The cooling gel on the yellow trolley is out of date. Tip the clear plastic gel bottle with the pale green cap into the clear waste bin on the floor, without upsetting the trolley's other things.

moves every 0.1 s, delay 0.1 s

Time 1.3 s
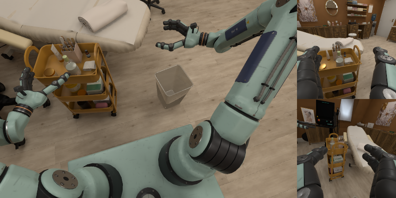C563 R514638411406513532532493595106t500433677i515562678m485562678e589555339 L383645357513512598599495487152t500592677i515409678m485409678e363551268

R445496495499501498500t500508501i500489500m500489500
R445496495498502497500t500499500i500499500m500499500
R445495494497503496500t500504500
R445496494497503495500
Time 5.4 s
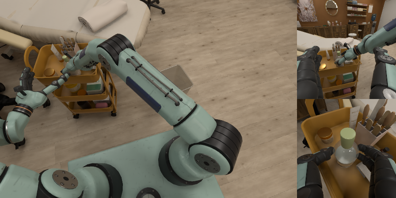C563 R375695412437564543556500583065t500454677i515541678m485543678e472594338 L383645357514512598599495487152t500592677i515409678m485409678e363551268

Rt500518496i500484497m500482497
Rt500526494i500479496m500478496
hold
R500498500t500527493i500479495m500477495
R500489499
R500477500m500478495
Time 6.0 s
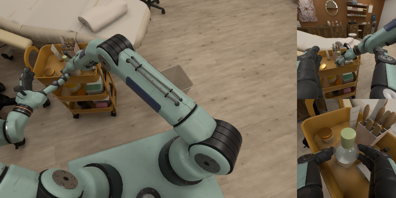C563 R375695412437564543556500583062t500456676i515540678m485541678e472594338 L383645357514512598599495487152t500592677i515409678m485409678e363551268

R500460500
R502450498
R504446496
R506449495
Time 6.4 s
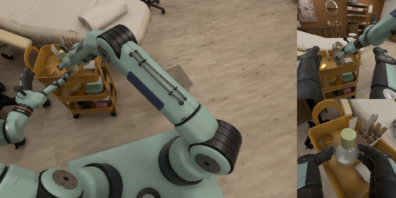C563 R375681411437564544557500582062t500456676i515540678m485541678e475583337 L383645357514512598599495487152t500592677i515409678m485409678e363551268

R506460496
R505473497
R503486498
hold
